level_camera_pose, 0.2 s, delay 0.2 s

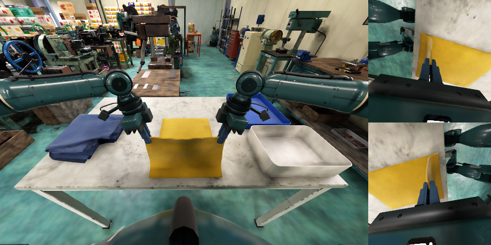R 131 332 302, -21 97 -8, 0 -9 -100, 4. L -129 329 300, 21 97 -8, 0 9 100, 4. Base. Head 0 40. Camera 498, 0 64 77, 100 0 0
R533583325479597492500491400004 L468582325521597492500509600004 B500500500 E500500

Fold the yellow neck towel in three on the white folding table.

R533583317479597491500491400003 L468582317521597491500509600006 B530499500 E501500
